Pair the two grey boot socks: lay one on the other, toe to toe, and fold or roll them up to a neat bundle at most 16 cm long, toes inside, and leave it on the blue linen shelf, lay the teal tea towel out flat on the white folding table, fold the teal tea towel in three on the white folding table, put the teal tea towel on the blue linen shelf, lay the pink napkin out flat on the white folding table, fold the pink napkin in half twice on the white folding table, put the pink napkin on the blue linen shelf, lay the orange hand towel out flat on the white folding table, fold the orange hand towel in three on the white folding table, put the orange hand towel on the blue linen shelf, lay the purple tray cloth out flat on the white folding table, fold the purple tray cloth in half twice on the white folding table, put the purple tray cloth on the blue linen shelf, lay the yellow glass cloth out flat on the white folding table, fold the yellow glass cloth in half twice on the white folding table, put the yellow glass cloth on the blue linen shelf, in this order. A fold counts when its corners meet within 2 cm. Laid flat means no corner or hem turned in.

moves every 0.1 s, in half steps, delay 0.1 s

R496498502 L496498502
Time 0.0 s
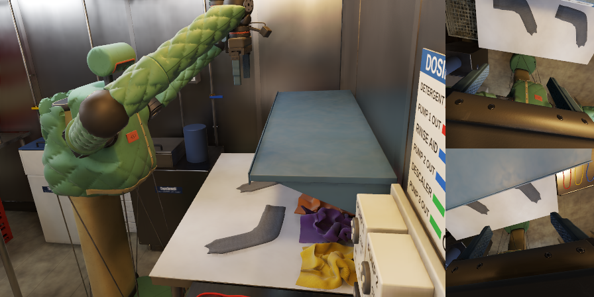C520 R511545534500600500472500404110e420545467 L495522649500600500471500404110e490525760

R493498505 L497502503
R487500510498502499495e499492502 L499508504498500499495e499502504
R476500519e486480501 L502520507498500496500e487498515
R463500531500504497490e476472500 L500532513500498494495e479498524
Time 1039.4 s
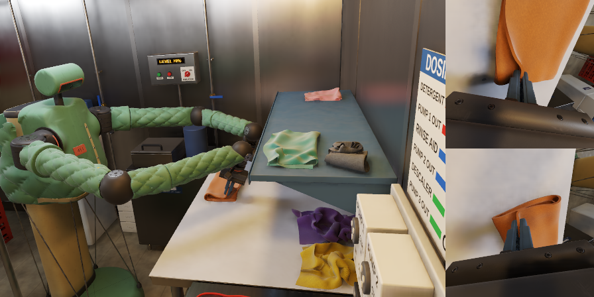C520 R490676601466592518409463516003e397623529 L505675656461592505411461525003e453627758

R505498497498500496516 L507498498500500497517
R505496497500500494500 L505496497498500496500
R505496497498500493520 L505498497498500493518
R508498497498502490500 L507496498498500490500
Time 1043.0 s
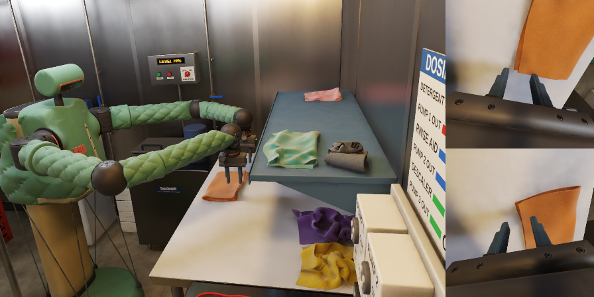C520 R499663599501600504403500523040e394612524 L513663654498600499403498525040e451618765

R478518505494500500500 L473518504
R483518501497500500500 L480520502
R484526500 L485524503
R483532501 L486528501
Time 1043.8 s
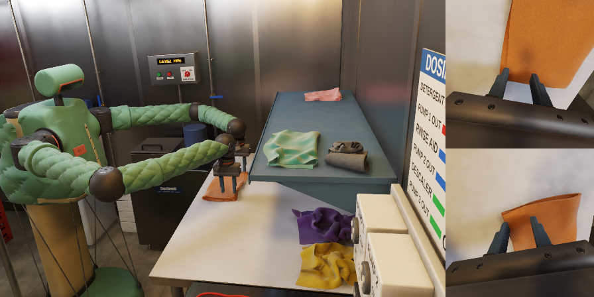C520 R492675600500600500403500523040e392617521 L506674655500600500403500525040e450623769

R494506500 L494506500
hold
R497496500
hold
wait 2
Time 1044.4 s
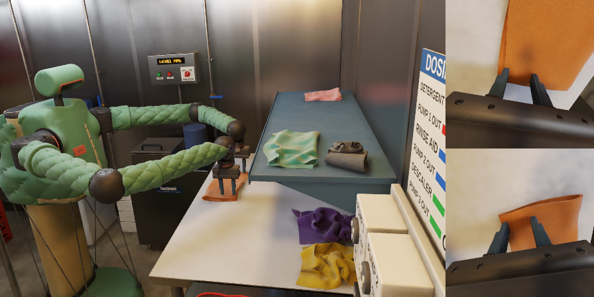C520 R492677600500600501403500523040e392618521 L506676656499600500403499525040e449624769

hold
R497498500 L498498499
R497500500 L498500499
R498502499
L496500499
R497500497 L496500499
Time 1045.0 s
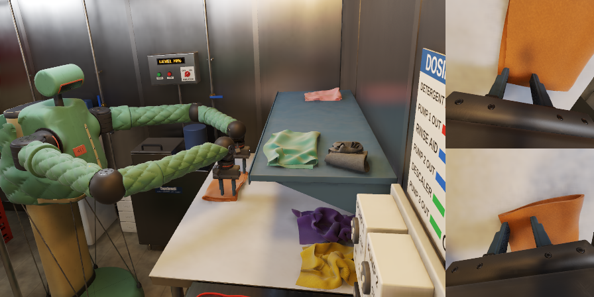C520 R492677600500600501403500523040e392618521 L506677656499600500403499525040e449624769

R496500499 L498500499
R497502500 L498500499
hold
R498500499 L497502500
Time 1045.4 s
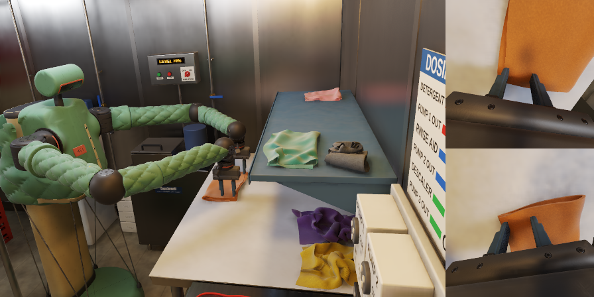C520 R492678601500600501403500523040e392619521 L506678656500600500403499525040e449624769

R498500499500500500495 L498502499500500500494
R500502497 L500500497
R501500498500500500490 L500500497500500500490
R503500497500500500496 L501500498
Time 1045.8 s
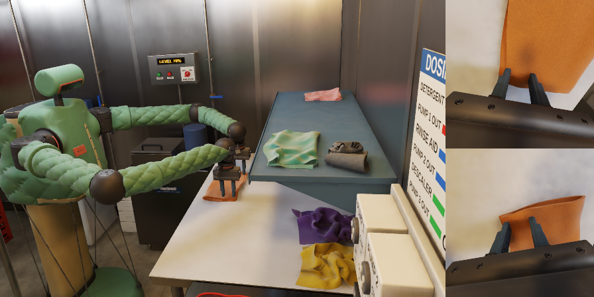C520 R492679600500600500403500523028e392619521 L506678656499600500403499525030e449625769

R503500497498500499490 L503500497501500498497
R503500497498500499490 L503498497
R501498498501500498497 L503498497500500500495
R503500497501500498505 L503500497
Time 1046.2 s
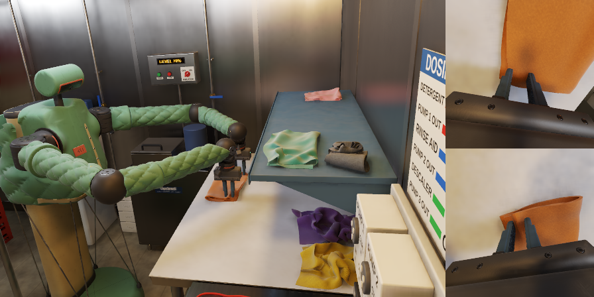C520 R493679600500600500403500523019e393619522 L507678655500600501403500525023e450625768

R501500496500500500500
R498500499 L498498499
hold
hold
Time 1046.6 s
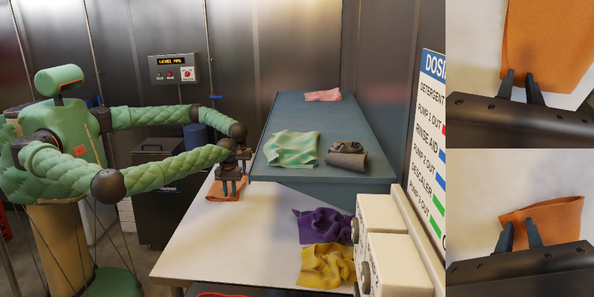C520 R494679600500600500403500523024e393619522 L508679655500600500403500525023e450625768

L497500497500500500504
hold
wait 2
L497498500500500500497
hold
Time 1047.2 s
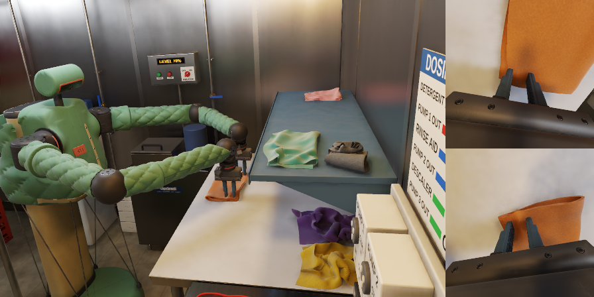C520 R494679600500600500403500523024e393619522 L508679655499600500403499525026e450625768

hold
hold
R497498497500500497504 L497498497498500496500
R497498497499500492503 L497498497498502490503
R497496497498502487500 L498496499496502486500
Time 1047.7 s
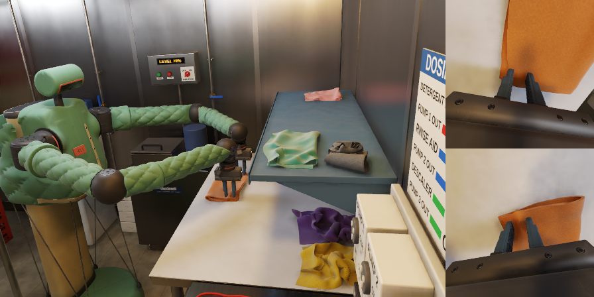C520 R494679600501600500403501523024e393619522 L508679655500600500403501525024e450625768

R498496496496502483500 L498494499496500483506
R500494497496500480503 L498494499496500480500
R500494497496500483505 L500494500494500482500
R501494498496500486500 L501494498495500485500
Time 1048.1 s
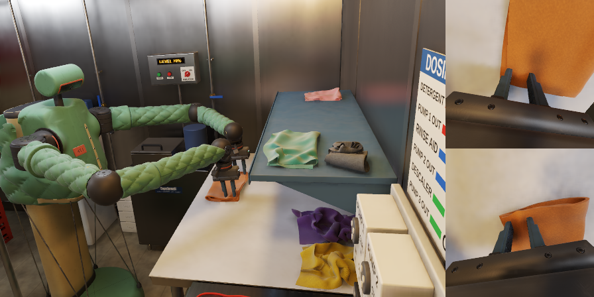C520 R494679600513599497404513523027e390619519 L508678655512599497404513526029e448625772

R501496498498500490503 L501494498498500490505
R505494497500500500500 L503492497501500498500
R508490497502500507500 L505490497502500507500
R510488498504500514500 L507488498504500514500
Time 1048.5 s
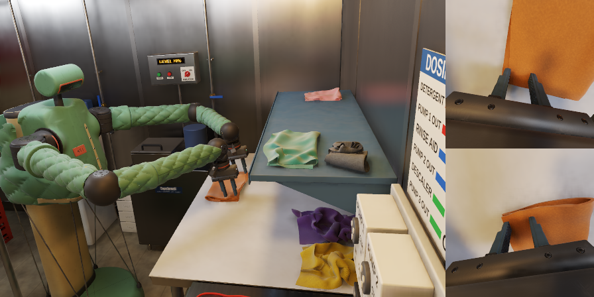C520 R495678599518598496405519523035e389618518 L509677655519598495405520525035e448625774

R510488498504500520503 L507486498504500520503
R510488498506500521500 L507486495506500521500
R507490498506500521500 L505488497506500521500e517496452
R503494497504500520500 L503494497506500521500
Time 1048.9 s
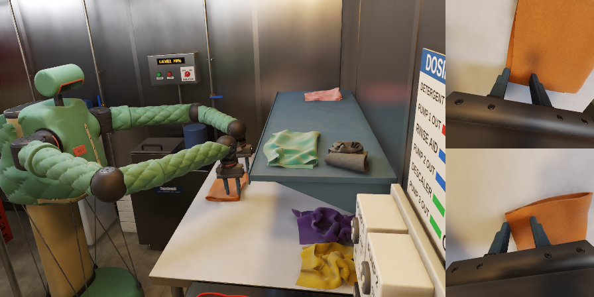C520 R498676599505600499403505524038e393617523 L511675655506600498404506526038e450624768

R500498500506500518500 L501498496506500518500
R498506499506500518500 L501506498504500517500
R501510498503500518500 L501508498504500517500
R502510501504500517500 L501512498506500518500
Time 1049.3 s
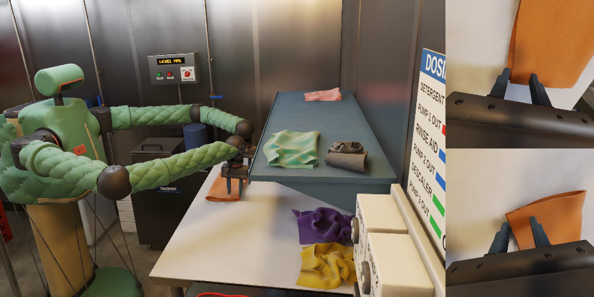C520 R499676599491600503403490524038e397618528 L512676654491600502404491526038e452624762

R500508500504500514500 L500512500505500515500
R497506497502500510500 L497508497504500511500
R498504499502500507500 L497502497502500507500
hold
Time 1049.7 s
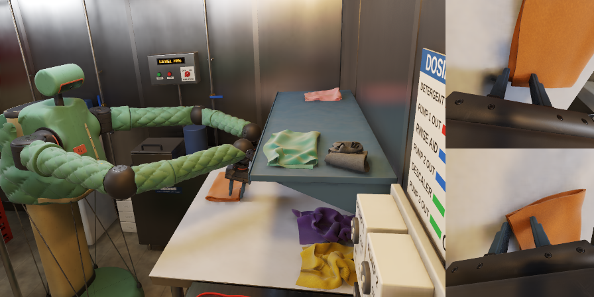C520 R500679599480598505405479523038e400620532 L513679654480598505406479525038e453625757

R497498497 L497498500
hold
hold
hold
L498500499
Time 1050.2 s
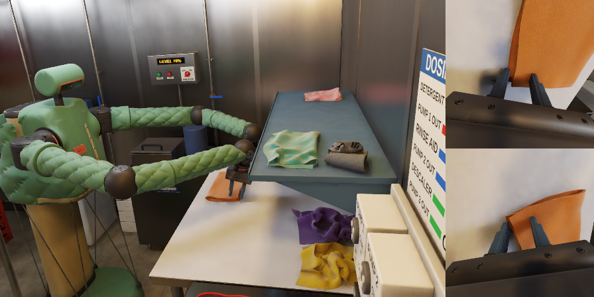C520 R500679599478597506405478523038e400621533 L513679654478598505406478525038e453626757

L497500500
L496500499
L496502499
hold
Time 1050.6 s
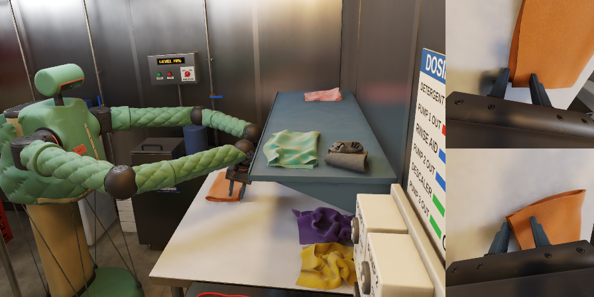C520 R500679599478597506405478523038e400621533 L513680654479598505406478525037e453626757

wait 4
L497500500502500501497
L498500499
L498500499502500501493
L498500499502500501500
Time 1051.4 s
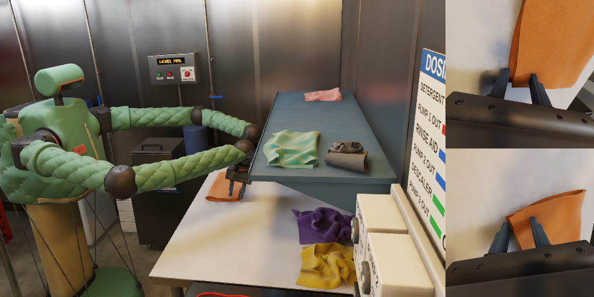C520 R500679599478597506405478523038e400621533 L513680654478597506406477525036e453626756

L498500499502500504500
L500500497
L500500497502500501496
L500502497502500501500
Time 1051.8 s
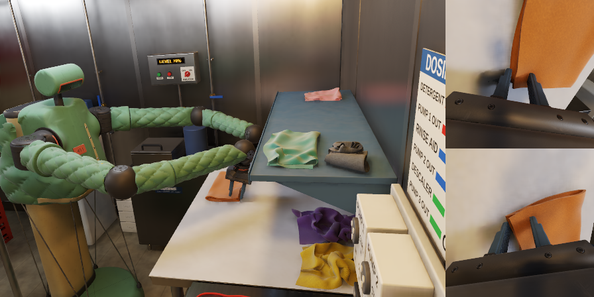C520 R500679599478597506405478523038e400621533 L513680654476597506406475525030e454626755

L500500497500500503497
L500500497500500503500
hold
L498500499502500501500
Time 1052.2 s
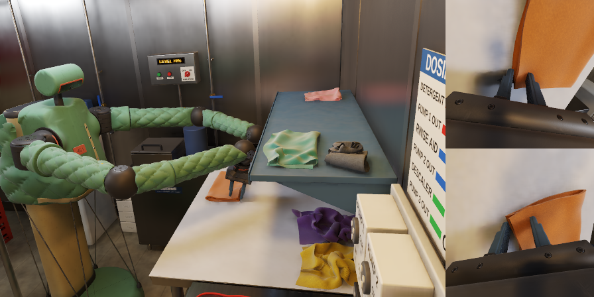C520 R500679599478597506405478523038e400621533 L514680654474596507407473525024e454626754

hold
L496502499
L496502499500500500504
hold
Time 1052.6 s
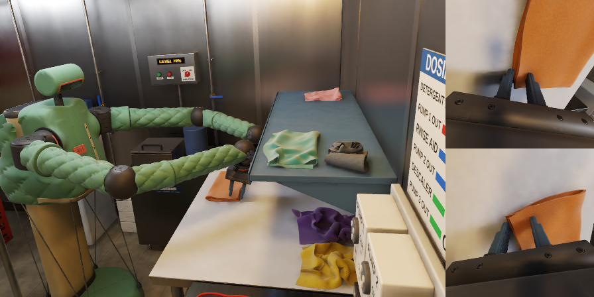C520 R500679599478597506405478523038e400621533 L514680654473596507407472525024e454626753

hold
L498502499500498500496
hold
hold
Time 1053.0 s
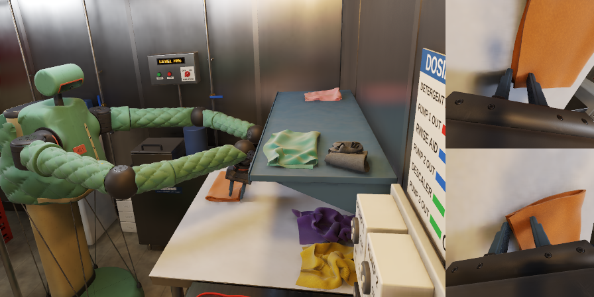C520 R500679599478597506405478523038e400621533 L514680654473596507407472524028e454626753

hold
hold
hold
hold
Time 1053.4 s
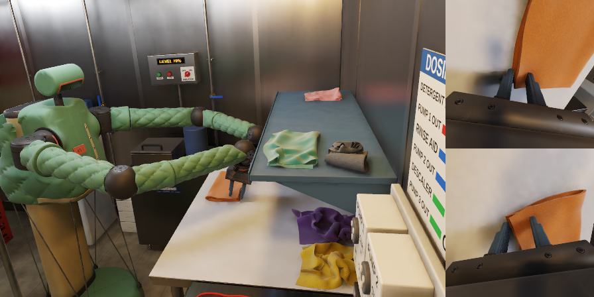C520 R500679599478597506405478523038e400621533 L514680654473596507407472524024e454626753

R497492500498500499500 L496494499498502496506
R497488500498500496500 L498488499498502493510
R496482499498500493500 L498480499496500489500
R494476498498500490503 L497472500496500486500
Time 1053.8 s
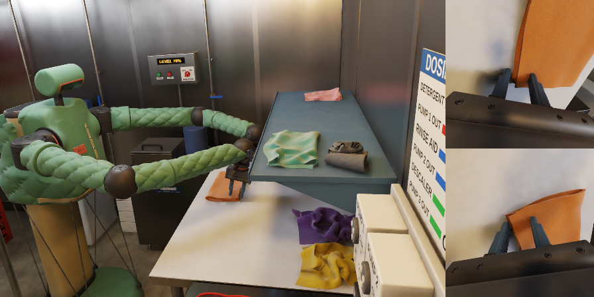C520 R500678599480598505405480523038e400620533 L514679653476597506406476525034e454626754

R487464502497498485500 L492462501496500483500
R481456507496498480494 L487456500494500479497
R474454506494498476500 L482454503494500476507
R471456507494498474487 L480456504492500475508
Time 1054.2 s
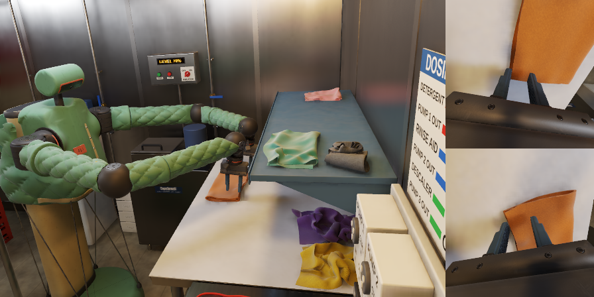C520 R497671600492600502403492523041e397616527 L513671654490599502404490526031e452623760

R468466504494498474500 L479466506492500475500
R466480506494498476497 L478478505494500476505
R464492506495498478500 L475486505494500476500e491498526
R462496507495496475495 L472490505494502476495
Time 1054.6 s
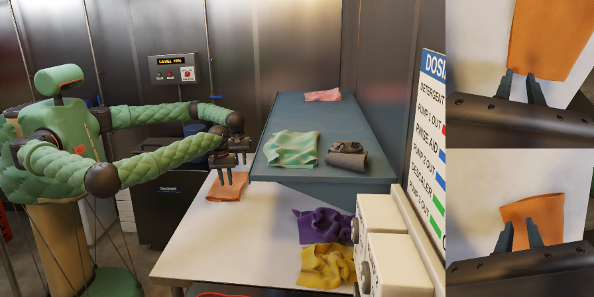C520 R490665601512599497403512521025e390612519 L509665655509600497404509526026e449621770

R458498509495496472500 L469490505492502475500
R454494511495498472495e475500474 L468490507492500475496
R454496514495498472500 L465492507494500474500
R456496512495496472496 L468492507494502474495
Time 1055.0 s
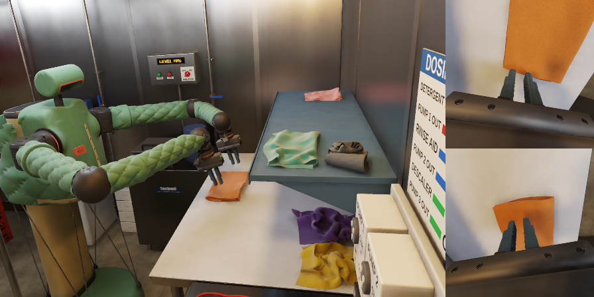C520 R482665603532595493407533518015e383611511 L502664657528596492408529525017e446620779

R454498511495496475500 L468494507492502475500
R453496512495496475500 L469496508492502475497
R454496511495496475500 L468496507494502476500
R455498509497496476496 L466494506493502478500
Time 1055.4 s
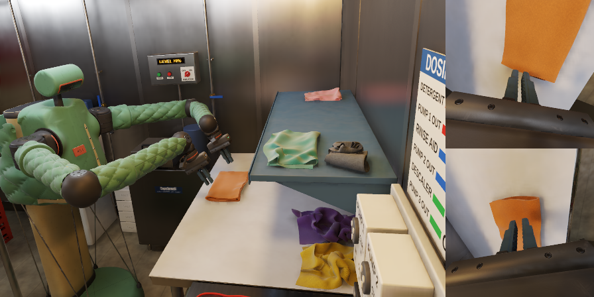C520 R472664606550586491415551514011e377612506 L496663659545588487415547525008e441621787

R459498507498496477500 L469494505493502481500
R462500504498498480495 L473494504494502482492
R468500504497498485500 L477496502497500485500
R475498502498498487500e492506494 L483496501498500487500e497502503
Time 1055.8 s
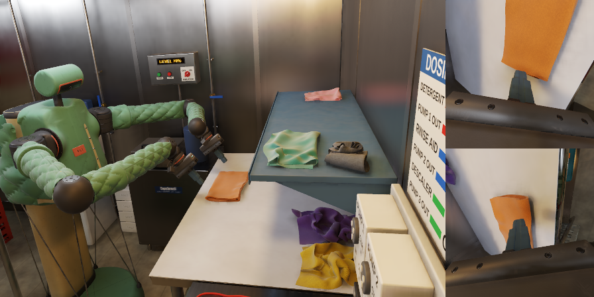C520 R464665608564577491424564511000e372614501 L490663660558580482424560523000e437623793

R482496500498498490500 L489496501497502492500
R487496500498498493500 L493496499498502496500
R494498500500500497500 L496498499500500497500
R497498500
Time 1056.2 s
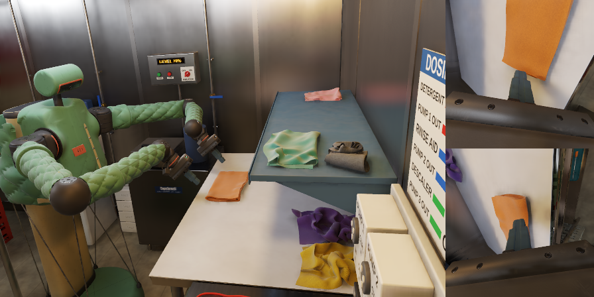C520 R461664608568572491428569509000e370615500 L488663660561576481427564523000e436623795

hold
hold
R500496500500498500500 L494496500
R504494501500496503514 L495496503
R507494504500492506508 L495496506
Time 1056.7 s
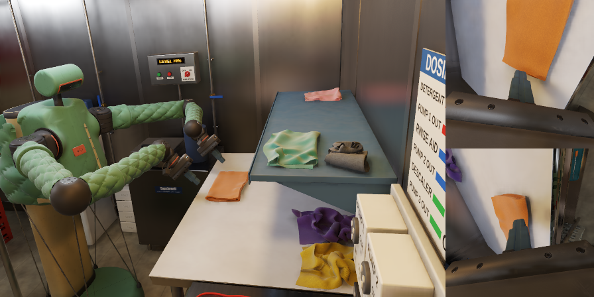C520 R461664608568572491428569509000e371615500 L488663660562576481427565522000e436623795

R512494508502486507513 L495496509500500500514
R517494511502482510500 L494496510498500499507
R518492513501480511521 L492494512500500497508
R521490513500476513500 L491494513
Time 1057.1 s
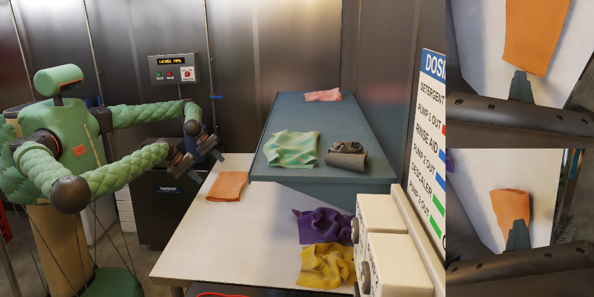C520 R464664610565576498424565502002e371613500 L487662662562576480427565522002e435623798

R524490512498474514509 L491492516500500497503
R527490515498472514500 L490494518
R531492519499470517509 L489494522498500499504
R531492519497468519500e527484523 L489492522
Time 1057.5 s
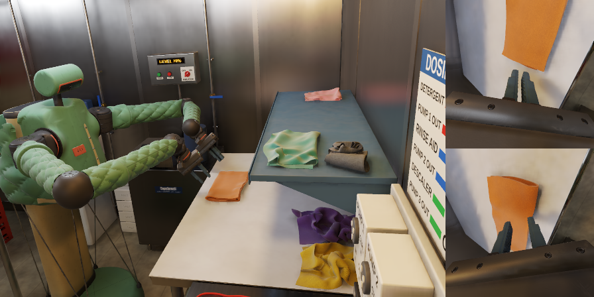C520 R470662613556583508418556487030e373610502 L486662666563575480429566522008e432623801

R528490516496468517509 L490492521500500497503
R530488515495468515500 L489492522
R525492516495470515507 L487492521500500497503
R524494515493470515500 L489492522
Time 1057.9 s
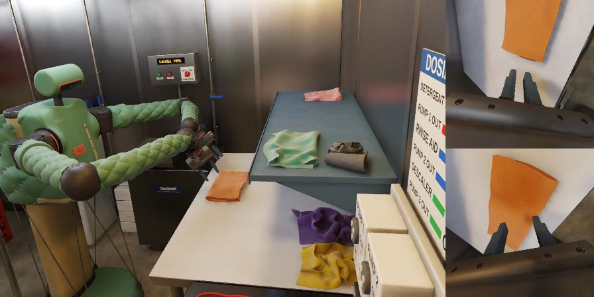C520 R477661618541589517418545465048e379606507 L484661671564574480429567522015e428623806

R524494518493470515506 L489492519500498497500
R521496515492472512500 L490494518
R518498513491474511505 L490494518500500497506
R515500510491474511500 L489492519
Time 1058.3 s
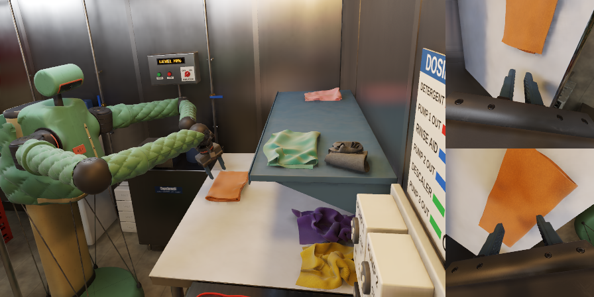C520 R483661622527594520424534445061e385605514 L482660676566573480430569521018e425623811

R514502512491472511506 L485492521500500497503
R514510512489472509500 L485494524500500497500
R514516512489470509506 L485494524498500496504
R514520514488468508500 L485492524
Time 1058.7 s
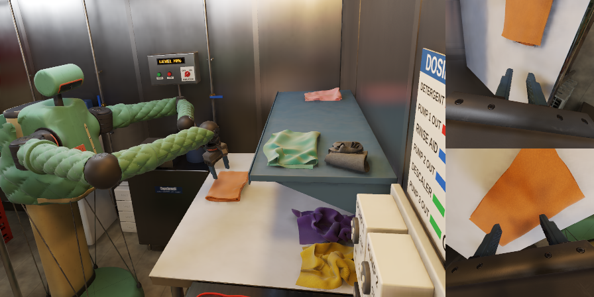C520 R487662624516597517435523428072e392605521 L480659681567571480432570521027e420622815

R512522513488468508504 L485492524500500497503
R511524512488470508500e537506552 L483492523500500497500
R512526510488472505504 L483494523500500497503e479494522
R512526508489472504500 L485492521500500497500
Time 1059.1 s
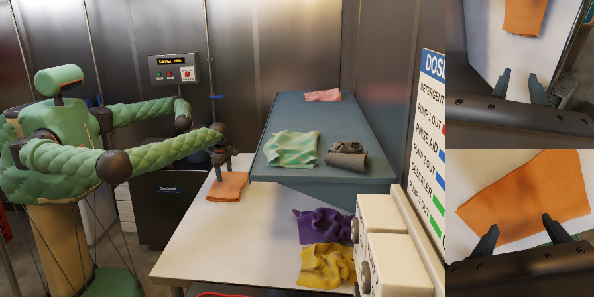C520 R490668628505599511453512413082e398605530 L477658686569569479433572520034e415622821

R509524508489474504503 L486490520500500497500
R507526504489480504500 L487494515500500497500
R506518505492482501500 L490494512500500497503
R503510503494488500500 L491494508498500499500
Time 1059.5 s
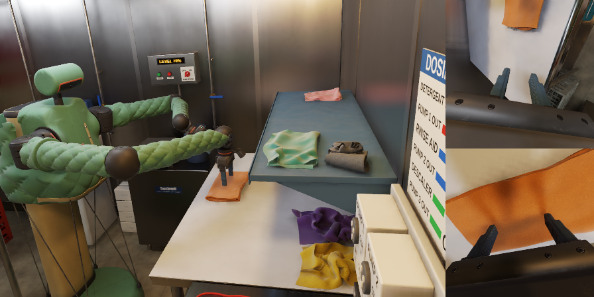C520 R493674630501600503470503405089e403606538 L475657691570568479435573520037e410620825

R499504502497492500500 L492494503
hold
R498498499500500500504
hold
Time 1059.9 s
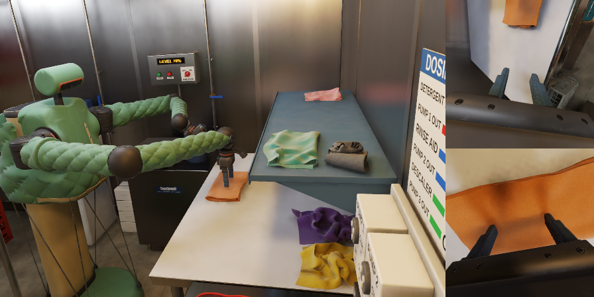C520 R493676630500600500476500403089e404606539 L474657692571567478435574519040e408620827

hold
R497496497500500500497
hold
hold
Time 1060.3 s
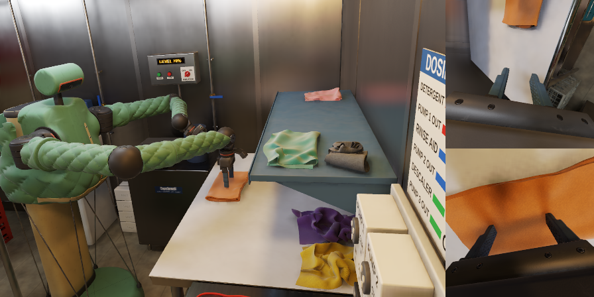C520 R494676630500600500476500403093e404606540 L474657692571567478435574519040e408620827

hold
hold
R497498500
R497502500
R498504499
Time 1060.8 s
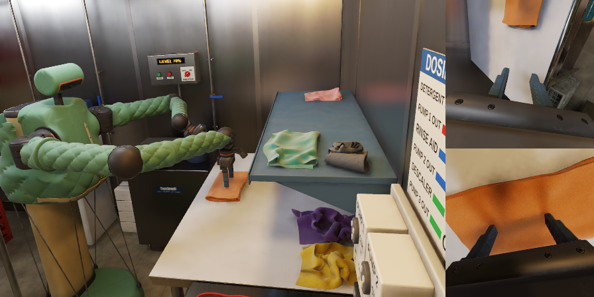C520 R494676630500600500476500403090e404606540 L474657692571567478435574519040e408620827

R497504497
R496502499
R497502500
R498502499
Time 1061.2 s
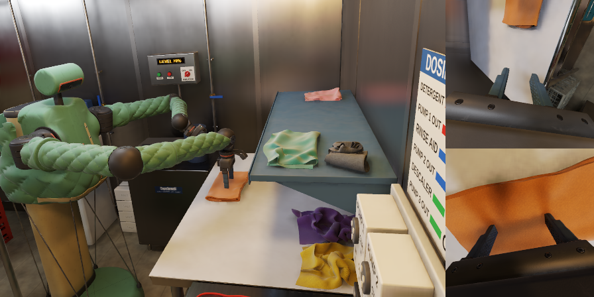C520 R494678630500600500476500403090e404607540 L474657692571567478435574519040e408620827

R498502499
R497504497
R497504497500504500500
R498502499500508500500
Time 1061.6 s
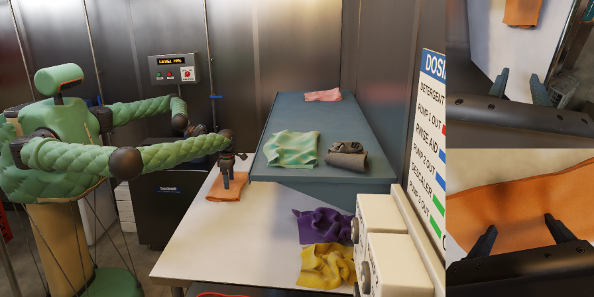C520 R494679630500600500476500403090e404607540 L474657692571567478435574519040e408620827

R501502498500512500500
R501502498500518500500
R500502497500522500500
R500502497498526499500
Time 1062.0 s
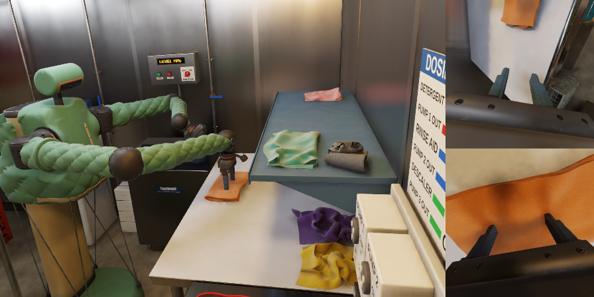C520 R494679630500600500468500405090e405608540 L474657692571567478435574519040e408620827

R503502497498530499500
R503502497500532500500
R503502497500532500500
R503502497500534500500
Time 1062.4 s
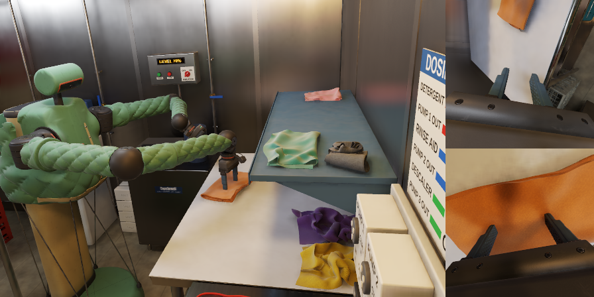C520 R495680630500600500448500414090e405608541 L474657692571567478435574519040e408620827

R503502497500534500500
R501502498500536500500
R501502498500536500500
R500502497500534500500
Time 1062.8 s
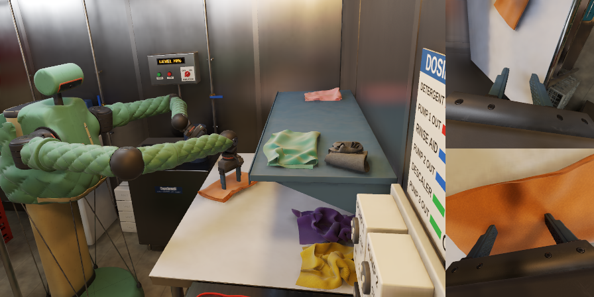C520 R496680629500600500428500430090e405608541 L474657692571567478435574519040e408620827

R498502499500530500500
R498502499500530500500
R498502499500530500500
R497502500500528500500
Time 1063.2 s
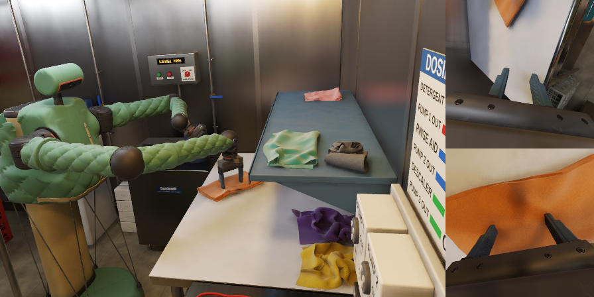C520 R497680629500600500414500449090e405608542 L474657692571567478435574519040e408620827

R497502500500530500500
R497502500500530500500
R497502500500528500500
R497502500500528500500
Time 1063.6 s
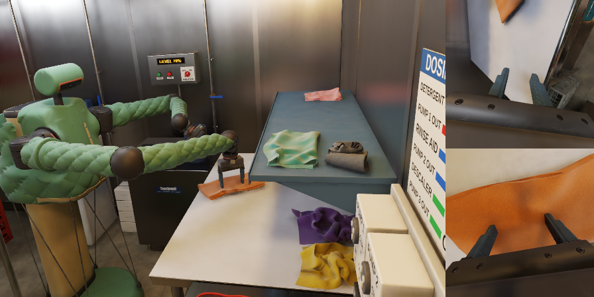C520 R497680629500600500405500469090e405608542 L474657692571567478435574519040e408620827

R498502499500530500500
R498502499500530500500
R497502500500530500500
R497502500500530500500
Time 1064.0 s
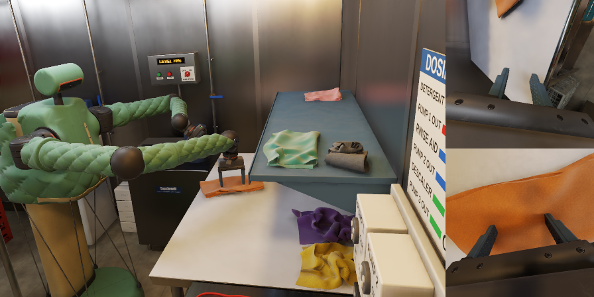C520 R497680628500600500401500489090e405608542 L474657692571567478435574519040e408620827

R497502500500530500500
R496502499500532500500
R494502500500530500500
R496502502500530500500
